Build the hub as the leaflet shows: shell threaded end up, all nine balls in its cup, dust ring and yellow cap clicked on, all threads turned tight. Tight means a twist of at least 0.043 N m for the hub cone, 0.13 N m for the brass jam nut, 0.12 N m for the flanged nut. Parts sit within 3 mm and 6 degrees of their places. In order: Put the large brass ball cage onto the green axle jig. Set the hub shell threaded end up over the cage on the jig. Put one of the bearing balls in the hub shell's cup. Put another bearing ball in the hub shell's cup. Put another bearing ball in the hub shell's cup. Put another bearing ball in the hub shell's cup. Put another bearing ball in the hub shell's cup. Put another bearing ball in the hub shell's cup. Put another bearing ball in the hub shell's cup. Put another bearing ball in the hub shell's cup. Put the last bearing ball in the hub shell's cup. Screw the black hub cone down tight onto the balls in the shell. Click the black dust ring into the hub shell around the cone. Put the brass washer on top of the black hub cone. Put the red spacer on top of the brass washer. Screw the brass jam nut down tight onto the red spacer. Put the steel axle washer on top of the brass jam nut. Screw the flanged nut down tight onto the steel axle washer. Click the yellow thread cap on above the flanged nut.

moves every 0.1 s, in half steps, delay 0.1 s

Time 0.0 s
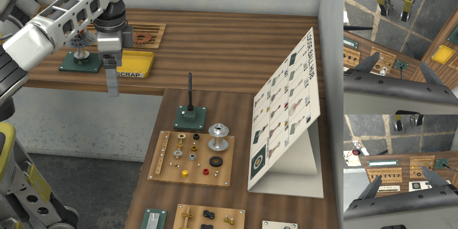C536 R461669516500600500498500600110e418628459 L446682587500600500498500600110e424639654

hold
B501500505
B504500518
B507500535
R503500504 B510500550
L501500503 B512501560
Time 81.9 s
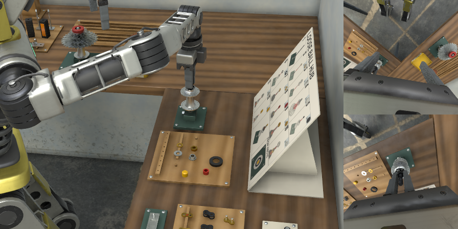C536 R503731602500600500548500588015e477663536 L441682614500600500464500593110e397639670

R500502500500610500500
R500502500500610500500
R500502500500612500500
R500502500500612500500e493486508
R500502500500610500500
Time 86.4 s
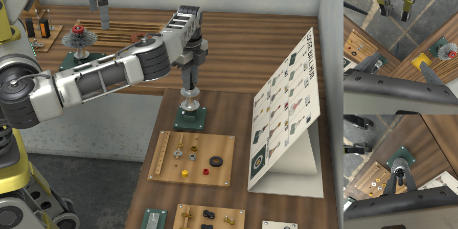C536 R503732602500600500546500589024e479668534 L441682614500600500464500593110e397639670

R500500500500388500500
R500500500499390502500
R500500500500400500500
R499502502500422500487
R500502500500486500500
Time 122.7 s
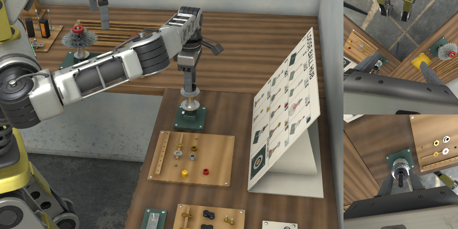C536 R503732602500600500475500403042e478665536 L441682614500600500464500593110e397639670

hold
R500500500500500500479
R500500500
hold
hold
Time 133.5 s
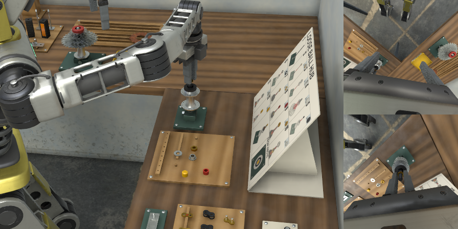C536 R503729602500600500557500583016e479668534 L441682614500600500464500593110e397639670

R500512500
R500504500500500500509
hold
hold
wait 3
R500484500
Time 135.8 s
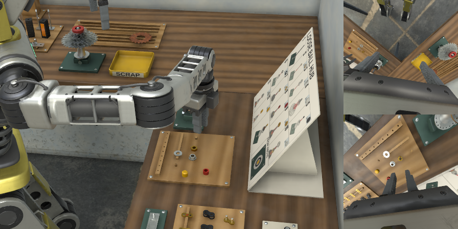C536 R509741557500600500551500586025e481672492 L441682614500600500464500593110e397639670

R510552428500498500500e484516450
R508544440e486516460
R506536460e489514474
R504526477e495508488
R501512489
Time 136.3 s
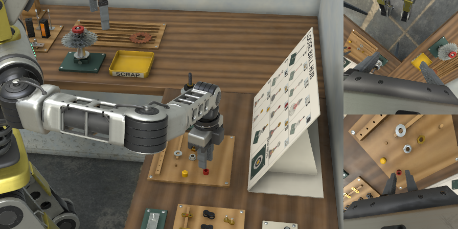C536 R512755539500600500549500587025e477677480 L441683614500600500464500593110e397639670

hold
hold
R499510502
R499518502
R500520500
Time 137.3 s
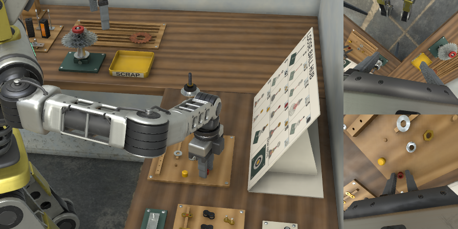C536 R512760539500600500549500587025e478679480 L441682614500600500464500593110e397639670

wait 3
R500500500500500500497
hold
hold
R501482503
R501462507500494500500
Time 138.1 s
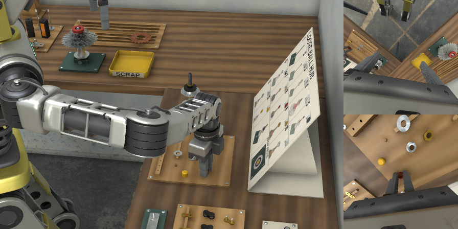C536 R512759539500600500549500587015e478679480 L441682614500600500464500593110e397639670

R496444523500480500500
R493434542500466500500
R491434566500452500500
R488440583500442500500
R487448589499440502500
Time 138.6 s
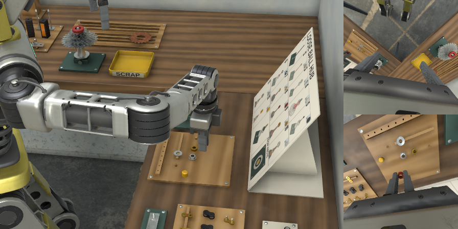C536 R510742553500600500515500599015e480673488 L441682614500600500464500593110e397639670

R489450590500440500500
R488450592500438500500
R486450591500438500500e506474581
R488450592500440500500
R489450590500440500500
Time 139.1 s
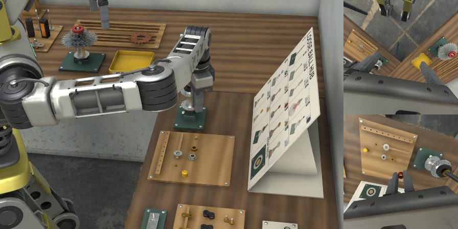C536 R507729577500600500459500591015e483667510 L441683614500600500464500593110e397639670

R488450592500442500500
R488454587500450500500
R489464574500468500500
R491478557501486498500
R495496538
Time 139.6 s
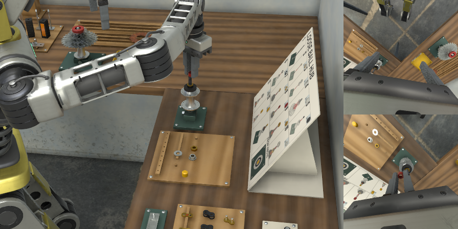C536 R503718599500600499429500570015e479664531 L441682614500600500464500593110e397639670

R498508524
R500510512
hold
hold
hold
R500508500
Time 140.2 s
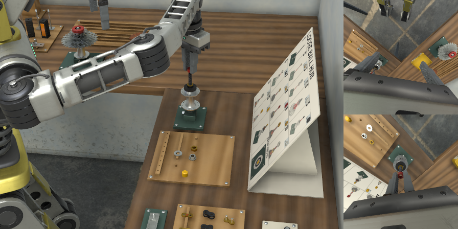C536 R503719602500600500429500570015e478665534 L441682614500600500464500593110e397639670

R498514499
R499520497
R501522498
R502530501
R500536500
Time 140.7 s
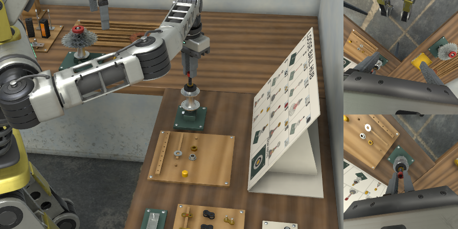C536 R503724602500600500429500570015e479668534 L441682614500600500464500593110e397639670

R500532500
R500522500
R500512500
R500504500500500500508
hold
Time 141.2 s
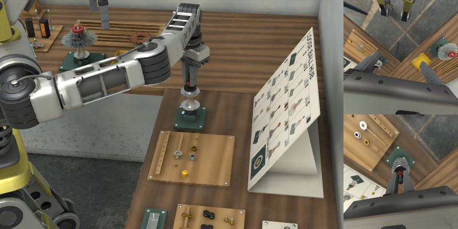C536 R503730602500600500429500570017e479671534 L441682614500600500464500593110e397639670

R500500500
hold
hold
R500482500
R500460500
R501430498
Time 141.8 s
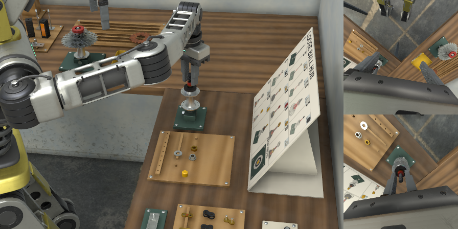C536 R503726602500600500429500570023e479669534 L441682614500600500464500593110e397639670

R500420491500502500500
R501458466500504500500
R503514437499506502505
R504556427499508502500
R503578429500508500500e517524425
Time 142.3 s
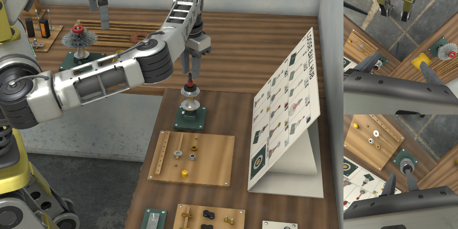C536 R504721591500600500432500573028e482666522 L441682614500600500464500593110e397639670

R502586430500506500500
R502584430500506500500
R502586430500508500500
R503584433500506500500
R502574442500504500500
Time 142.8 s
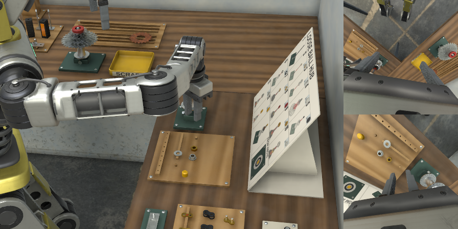C536 R504745572500600500437500577028e483675504 L441682614500600500464500593110e397639670

R502562451
R501548466
R500532479
R500516491
hold
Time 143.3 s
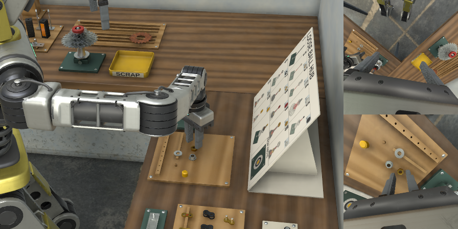C536 R505756563500600500437500578028e483680498 L441682614500600500464500593110e397639670

hold
hold
R501508503
R499516502
R500518500
R500514500
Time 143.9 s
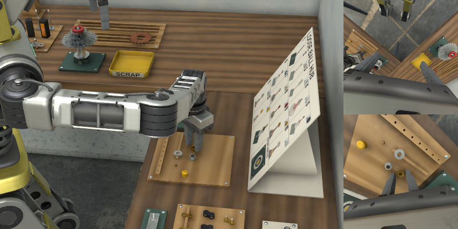C536 R504759564500600500437500578028e483681498 L441682614500600500464500593110e397639670

R500508500
R500504500
hold
R500500500500500500483
hold
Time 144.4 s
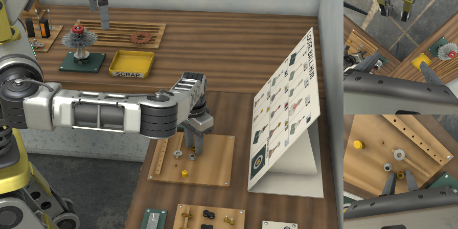C536 R504760564500600500437500578022e483682499 L441682614500600500464500593110e397639670

hold
hold
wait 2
R501482503
R500462509500498500500
R499440527500490500500
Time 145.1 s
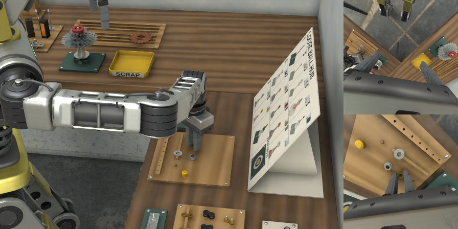C536 R505756564501600500437500577016e483680499 L441682614500600500464500593110e397639670

R497426546499482502500
R497418563499480502500e503460552
R498418570500478500500e501460560
R498418574501478498500e497462567
R498420574500478500500
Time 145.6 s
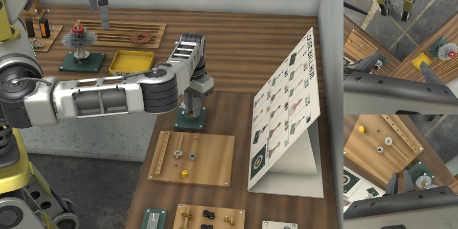C536 R504735581500600500423500564016e483670512 L441683614500600500464500593110e397639670

R498420574500478500500
R497424571500480500500
R497440567500486500500
R498460561
R498490540
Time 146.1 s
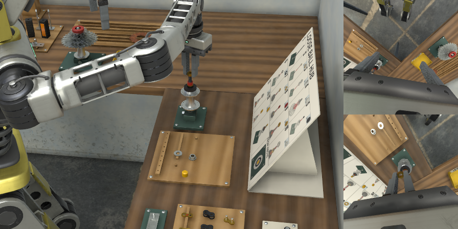C536 R503717600500600500415500552016e479664532 L441682614500600500464500593110e397639670

R500514516
R503518504
hold
hold
hold
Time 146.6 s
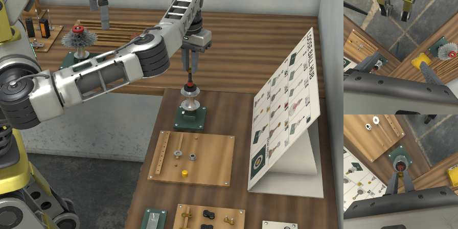C536 R503719602500600500415500553016e478665535 L441682614500600500464500593110e397639670

R499508497
R499516497
R500524500
R500528500
R500528500
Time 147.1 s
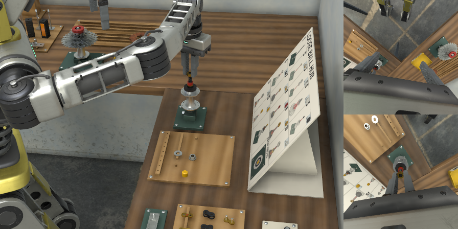C536 R503724602500600500415500553016e479668534 L441682614500600500464500593110e397639670

R500524500500506500500
R500514500500538500500
R500504500500574500500
R500502500500596500500
R500502500500606500500
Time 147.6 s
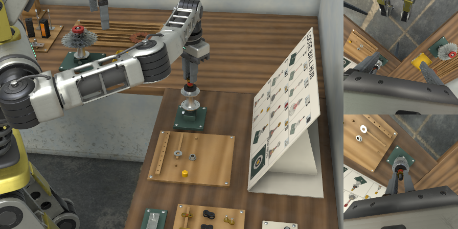C536 R503727602500600500448500586016e479669534 L441682614500600500464500593110e397639670

R500502500500610500500
R500502500500612500500e499490502
R500502500500612500500
R500502500500612500500
R500502500500612500500
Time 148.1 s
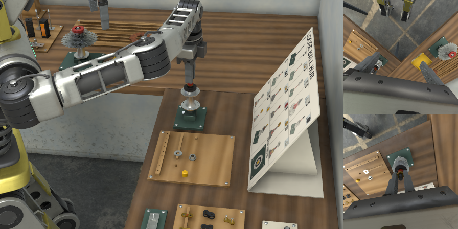C536 R503727602500600500548500588016e479667534 L441682614500600500464500593110e397639670

R500502500500610500500
R500502500500610500500
R500502500500612500500e497486505
R500502500500612500500
R500502500500610500500
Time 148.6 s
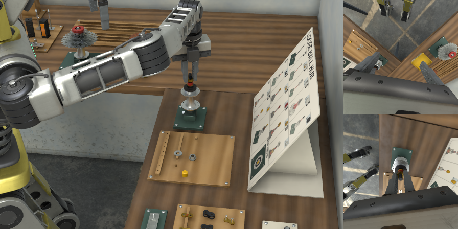C536 R503727602500600500600500503016e478664534 L441682614500600500464500593110e397639670

R500502500500610500500
R500502500500612500500
R500502500499612502500
R500502500499612502500
R500502500500612500500
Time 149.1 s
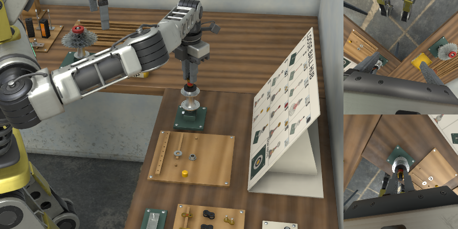C536 R503727602500600500553500415016e477662535 L441682614500600500464500593110e397639670

R500502500500610500500e494484506
R500502500500610500500
R500502500500612500500
R500502500500612500500
R500502500500612500500
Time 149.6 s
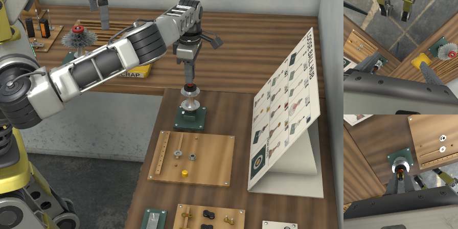C536 R503727602500600500453501412016e476658536 L441682614500600500464500593110e397639670

R500502500499612502500
R500502500499610502500
R500502500500602500500
R500502500500590500500
R500502500500556500500
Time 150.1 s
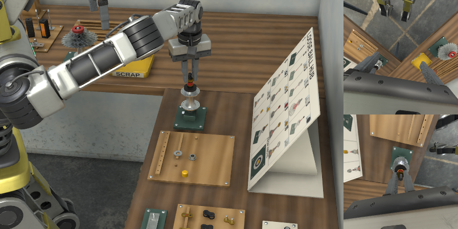C536 R503727602500600500402500481016e475656538 L441682614500600500464500593110e397639670

hold
hold
hold
R500502500500464500510
R500502500500426500509
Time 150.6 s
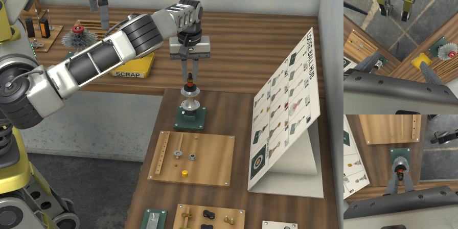C536 R503727602500600500400500495016e474655538 L441682614500600500464500593110e397639670

R500502500500402500500
R500500500500392500500
R500498500500390500500
R500498500500390500500e504508497
R503498499500390500500
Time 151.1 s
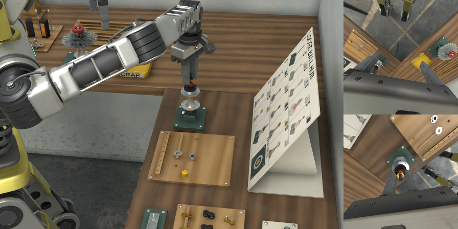C536 R503727602500600500446500416025e476659537 L441682614500600500464500593110e397639670

R500500500500388500500
R500500500500388500500
R500500500500388500500
R500500500500390500500
R500502500500390500500
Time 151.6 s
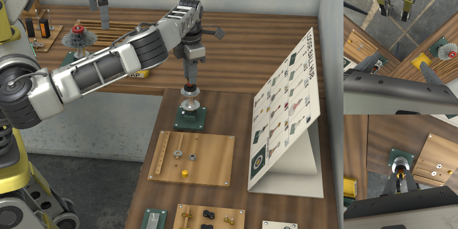C536 R503727602500600500554500416025e477662536 L441682614500600500464500593110e397639670

R500500500502388501500
R500500500502388501500
R500500500500390500500e501504498
R500500500500390500500
R500500500500388500500
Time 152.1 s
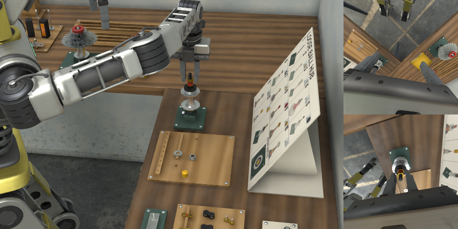C536 R503727602500600500600500505025e478665535 L441682614500600500464500593110e397639670

R500500500500388500500
R500500500500388500500
R500500500500390500500
R500500500500390500500
R500500500500388500500
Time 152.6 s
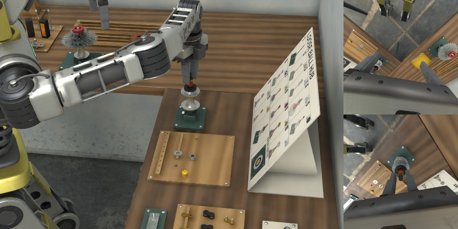C536 R503727602500600500546500589025e479667534 L441682614500600500464500593110e397639670

R500502500500388500500
R500502500500390500500
R500500500500400500500e500500500
R500500500500422500486
R500500500500486500500
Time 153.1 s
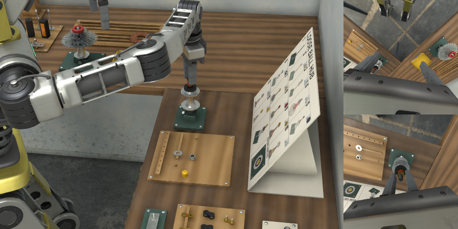C536 R503727602500600500456500590025e479668534 L441683614500600500464500593110e397639670

R500500500499552502500
R500500500500592500500
R500500500500606500500
R500500500500610500494
R500500500500612500500
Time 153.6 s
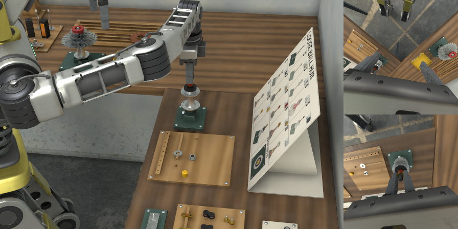C536 R503727602500600500532500595016e479668534 L441682614500600500464500593110e397639670

R500500500500612500500e498488503
R500500500500610500500
R500500500500610500500
R500500500500612500500
R500500500500612500500
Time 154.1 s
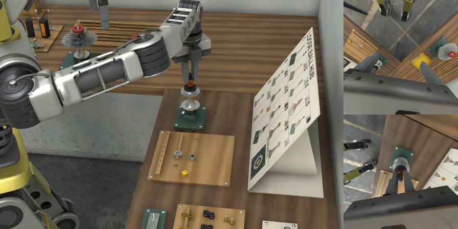C536 R503727602500600500598500520016e478665535 L441682614500600500464500593110e397639670

R500500500500612500500
R500500500500612500500
R500500500498610499500e494486506
R500500500498610499500
R500500500500612500500
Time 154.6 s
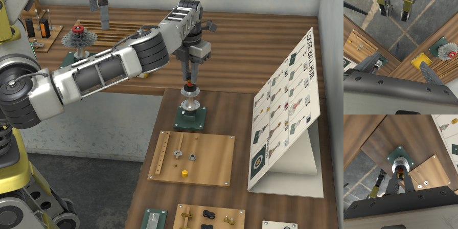C536 R503728602500600500567500426016e477663535 L441682614500600500464500593110e397639670

R500500500500612500500
R500500500500610500500
R500500500500610500500
R500500500500612500500e493482505
R500500500500612500500
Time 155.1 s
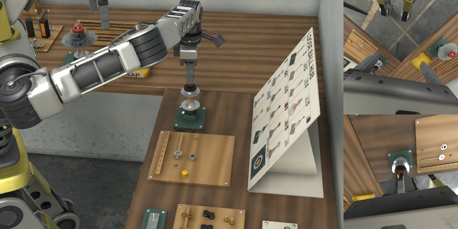C536 R503728602500600500470500405016e476659536 L441682614500600500464500593110e397639670

R500500500500612500500
R500500500500612500500
R500500500500610500500
R500500500500600500500
R500500500500586500500
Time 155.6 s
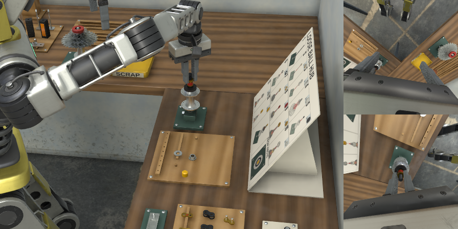C536 R503728602500600500403500475016e475656538 L441682614500600500464500593110e397639670

R500500500500552500500
hold
hold
hold
R500500500500464500510
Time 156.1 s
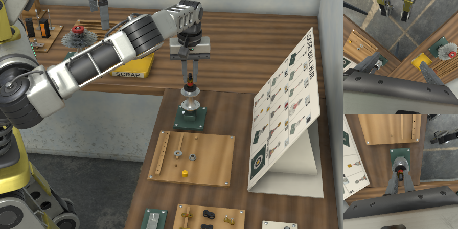C536 R503728602500600500400500498016e474655538 L441682614500600500464500593110e397639670

R500500500500428500500
R500500500500404500500
R500500500500394500500
R500500500500390500500
R500500500500390500500
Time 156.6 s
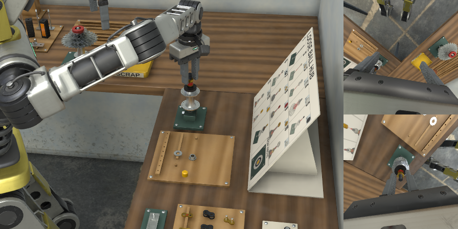C536 R503728602500600500437500423026e476659537 L441682614500600500464500593110e397639670

R500498500500390500500
R500500500500388500500
R500500500500388500500
R500500500500388500500e502506497
R500500500500388500500
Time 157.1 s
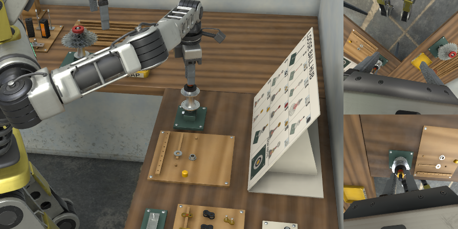C536 R503727602500600500525500403026e477662536 L441682614500600500464500593110e397639670

R500502500500390500500
R500500500502390501500
R500500500502388501500
R500500500500388500500
R500500500500390500500
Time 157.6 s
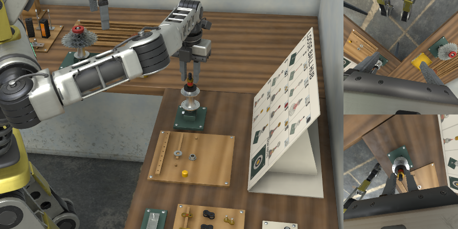C536 R503728602500600500596500473026e478664535 L441682614500600500464500593110e397639670

R502500501500390500500
R500500500500388500500
R500500500500388500500e500502500
R500500500500390500500
R500500500500390500500
